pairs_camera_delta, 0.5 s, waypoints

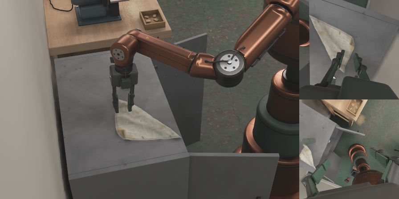R 187 -568 1907, 3 75 66, 53 -57 62, 138. L -100 25 1703, -5 75 66, -98 11 -19, 36. Camera 2177, -3 -75 -67

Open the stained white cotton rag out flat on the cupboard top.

R: position x=+0 y=+0 z=+0 | L: position x=+11 y=+79 z=+9 rotation rx=+0.0 ry=+5.1 rz=-0.2 grip=+1
